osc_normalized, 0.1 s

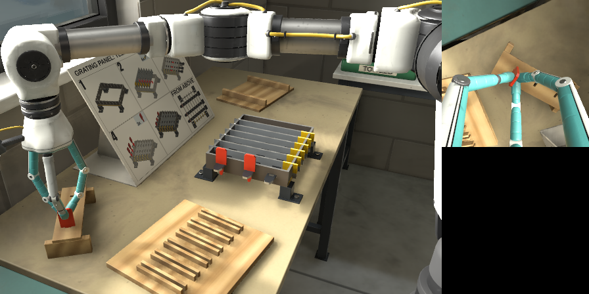R 711 -37 76, 0 0 -100, 33 -95 0, 0, tips 0 -8 198, 4 4 199, -4 3 199. Base. Camera 359 556 569, 9 -87 -49, -99 -10 0

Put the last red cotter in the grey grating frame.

[0.001, 0.001, 0.003, 0.000, 0.000, 0.000, 0.76, 0.000, 0.000, 0.000, 0.000, 0.000, 0.000, 0.000, 0.000, 0.000, 0.000, 0.000, 0.000]
